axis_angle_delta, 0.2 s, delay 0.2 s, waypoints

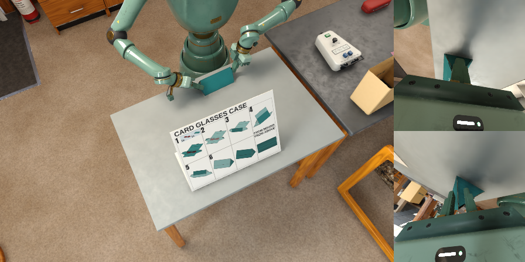R 386 -217 46, 19 73 -66, -75 -33 -58, 22. L 372 -22 44, 0 -34 -94, 100 1 0, 0. Base. Camera 1178 -553 1201, -45 17 -88, 45 89 -6

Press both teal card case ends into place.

right position: 0.0 0.1 0.0; rotation: 1.00 0.05 -0.06 0.3; gripper: 2.2
left position: -0.1 -0.5 0.0; rotation: 0.76 0.65 0.05 0.2; gripper: 0.0
base: 0.0 0.0 0.0
